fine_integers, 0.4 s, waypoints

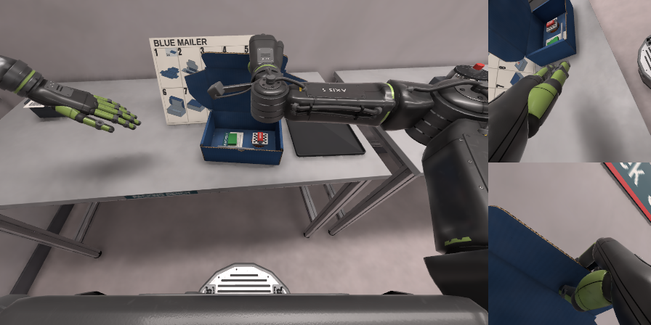R 609 -32 1093, 82 -1 -57, 57 0 82, 0, tips 15 37 124, 21 49 125, 5 49 124, -12 49 122, -28 51 109. L 442 393 983, -4 13 -99, -32 94 13, 29, tips 55 -104 74, 27 -143 97, 4 -153 102, -17 -145 98, -40 -122 85. Base. Head 0 52. Camera 98 2 1308, 61 0 -79, 0 -100 0
60906,-3185,109339,16459,16314,8442,0,1520,3671,12408,2092,4941,12531,480,4943,12439,-1193,4933,12158,-2756,5145,10910,44167,39348,98291,5090,-30695,-2058,2918,5507,-10392,7414,2687,-14309,9719,395,-15310,10239,-1724,-14462,9786,-3984,-12237,8511,0,0,0,-12,9080

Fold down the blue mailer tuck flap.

60647,-3145,109229,15984,15769,9041,0,1809,6475,11123,1929,3402,11832,491,4449,12190,-1146,4624,12020,-2688,4900,10871,44185,39317,98326,5087,-30692,-2062,2917,5505,-10395,7412,2682,-14321,9706,340,-15243,10296,-1718,-14460,9789,-3981,-12238,8509,1,6,3,-7,9079
